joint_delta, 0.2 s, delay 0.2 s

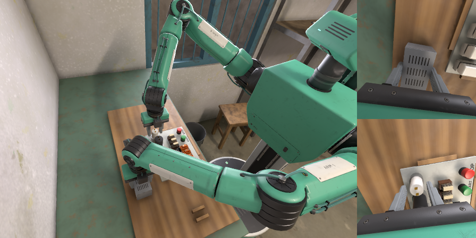R joints -49 133 31 115 107 -56 -34, 518 -315 76, 0 0 -100, -99 14 0, 45. L joints 95 -9 -109 54 -74 77 -39, 666 -133 55, 0 0 -100, -99 14 0, 58. Torso joints 555. Base. Camera 764 166 725, -43 -55 -71, -85 52 11

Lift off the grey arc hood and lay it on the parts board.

R495500498499495505502500 L500500500501499499501493
